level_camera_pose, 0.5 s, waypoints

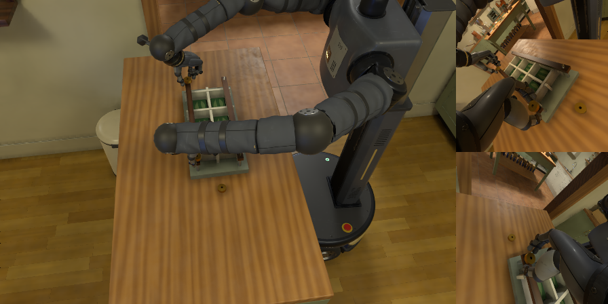R -140 838 964, 0 100 0, 57 0 82, 33, tips 16 23 124, 24 71 126, 6 71 125, -10 40 66, -22 39 59. L -89 839 634, 0 100 0, -29 0 -96, 33, tips 15 -22 124, 24 -71 125, 6 -71 125, -10 -40 66, -22 -39 60. Base. Camera 930, 0 79 61, 100 0 0
R465709491500600500557500582033t500500500i500500500m500500500r500500500l500500500 L478710409500600500471500404033t500500500i500500500m500500500r500500500l500500500 B500500500

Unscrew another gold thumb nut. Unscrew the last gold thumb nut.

R465710491500600500553500585022t499505500i500492500m500494500l501500499 L478710408500600500476500403023t500494500i500506500m500504500
